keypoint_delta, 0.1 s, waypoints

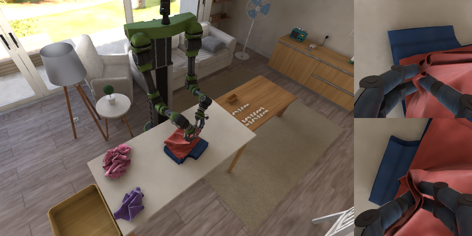R 170 1205 850, 13 99 -2, -98 13 12, 0, tips 0 -1 144, 12 14 145, -12 13 146. L 251 1210 971, 8 90 -43, -78 -22 -59, 0, tips 0 16 143, 12 0 145, -12 1 146. Base. Camera 2140, 4 75 66, 100 -5 0

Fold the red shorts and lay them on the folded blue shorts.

R513522490504500498495501499t500527480i500477489m500477489 L513519485501507513500506514t500471484i500522486m500523485 B500500499
